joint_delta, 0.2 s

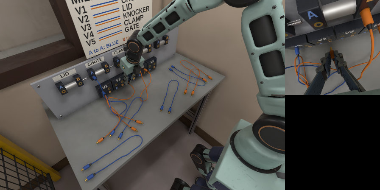R joints 12 33 16 99 -24 29 28, 644 -14 906, 38 -5 -92, -15 -99 -1, 12. Torso joints 303. Camera 179 384 1420, 46 -51 -72, -77 -64 -4

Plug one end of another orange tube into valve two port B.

R469538468479480475535488
